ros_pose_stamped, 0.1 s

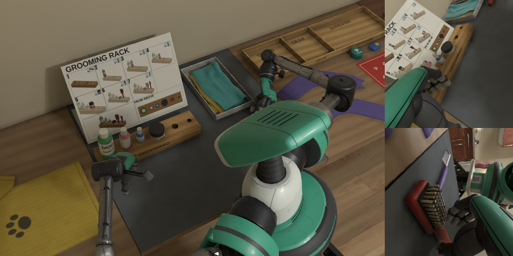R 264 -463 28, 30 62 -73, -83 54 12, 37, tips 15 21 124, 21 73 125, 4 73 125, -12 73 121, -27 75 109. L 467 99 162, 0 0 -100, -34 94 0, 75, tips 15 -2 124, 21 -92 126, 4 -92 126, -13 -92 122, -28 -94 107. Base. Camera -15 642 1272, 29 -57 -77, -88 -48 3
right_pose: {position: {x: 0.2641, y: -0.4627, z: 0.0278}, orientation: {x: -0.425, y: 0.826, z: 0.224, w: 0.295}}
right_gripper: {position: 0.0371}
right_thumb: {thumb_x: 0.0148, thumb_y: 0.0208, thumb_z: 0.1244}
right_index: {index_x: 0.0214, index_y: 0.0729, index_z: 0.1251}
right_middle: {middle_x: 0.0037, middle_y: 0.0729, middle_z: 0.1252}
right_ring: {ring_x: -0.0121, ring_y: 0.0734, ring_z: 0.1214}
right_little: {little_x: -0.0274, little_y: 0.0755, little_z: 0.1088}
left_pose: {position: {x: 0.4668, y: 0.0992, z: 0.1622}, orientation: {x: -0.173, y: 0.985, z: 0.000, w: 0.001}}
left_gripper: {position: 0.0753}
left_thumb: {thumb_x: 0.0152, thumb_y: -0.0017, thumb_z: 0.1244}
left_index: {index_x: 0.0213, index_y: -0.0920, index_z: 0.1257}
left_middle: {middle_x: 0.0039, middle_y: -0.0920, middle_z: 0.1255}
left_ring: {ring_x: -0.0129, ring_y: -0.0925, ring_z: 0.1219}
left_little: {little_x: -0.0278, little_y: -0.0940, little_z: 0.1075}
base: {forward: 0.0000, left: 0.0000, turn_left: 0.000}

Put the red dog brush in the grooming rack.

right_pose: {position: {x: 0.2632, y: -0.4622, z: 0.0228}, orientation: {x: -0.425, y: 0.826, z: 0.224, w: 0.295}}
right_gripper: {position: 0.0373}
right_thumb: {thumb_x: 0.0149, thumb_y: 0.0206, thumb_z: 0.1244}
right_index: {index_x: 0.0214, index_y: 0.0729, index_z: 0.1250}
right_middle: {middle_x: 0.0037, middle_y: 0.0725, middle_z: 0.1251}
right_little: {little_x: -0.0274, little_y: 0.0756, little_z: 0.1088}
left_pose: {position: {x: 0.4667, y: 0.0992, z: 0.1628}, orientation: {x: -0.173, y: 0.985, z: 0.000, w: 0.001}}
left_gripper: {position: 0.0754}
left_thumb: {thumb_x: 0.0152, thumb_y: -0.0018, thumb_z: 0.1245}
left_index: {index_x: 0.0213, index_y: -0.0922, index_z: 0.1257}
left_middle: {middle_x: 0.0040, middle_y: -0.0922, middle_z: 0.1255}
left_ring: {ring_x: -0.0129, ring_y: -0.0926, ring_z: 0.1219}
left_little: {little_x: -0.0277, little_y: -0.0941, little_z: 0.1076}
base: {forward: 0.0001, left: 0.0000, turn_left: 0.000}
